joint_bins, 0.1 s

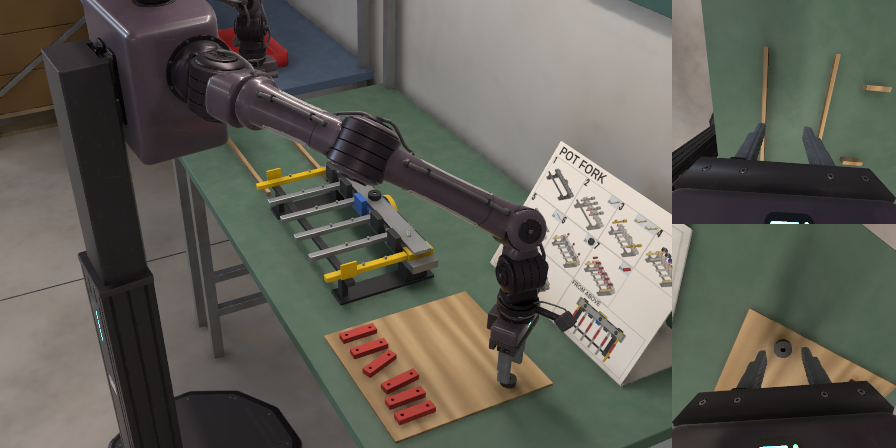R joints 80 69 -120 50 -55 21 -40, 399 -651 47, 0 0 -100, -88 -47 0, 49. L joints 111 75 -128 112 -72 -2 30, 395 368 149, 0 1 -100, 100 -9 0, 54. Torso joints 858. Base. Camera -396 -1476 1084, 40 73 -55, 87 -50 -3

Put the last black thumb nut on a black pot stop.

128 127 126 127 129 129 117 114 128 128 128 128 128 128 128 124 128 128 128 128
